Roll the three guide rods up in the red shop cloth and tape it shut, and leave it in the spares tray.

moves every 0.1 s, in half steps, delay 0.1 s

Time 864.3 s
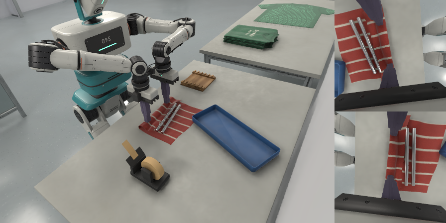C539 R462661431502600499581498441000e395569409 L483661465501600498420502560000e514598533

R495502505 L493504505
R495504505 L493502505
R493504505 L495502505
R493502505 L495502505
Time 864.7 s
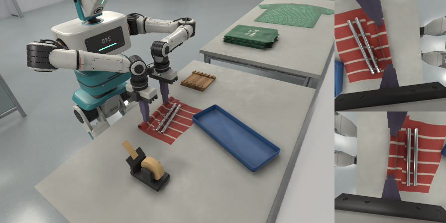C539 R461661432502600499581498441000e394569409 L482661466501600498420502560000e514598534

R495502505 L495502505
R495502505 L495504507
R493504505 L493502507
R493502505 L493502505
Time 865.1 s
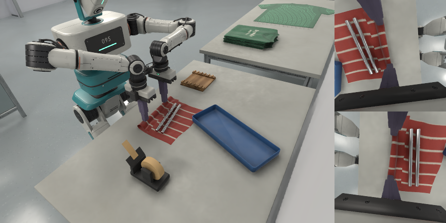C539 R460661433502600499581498441000e393569409 L481661467501600498420502559000e514598534

R494502503 L494502503
R496502502 L496504502
L498504502
hold
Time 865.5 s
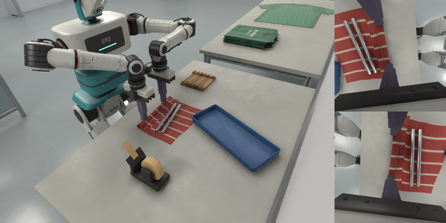C539 R458661434502600499581498441000e393568409 L480661468501600498420502559000e514598534

hold
L500502500
R500500500 L500500500
R502496498 L502498500
R505494495 L504496498
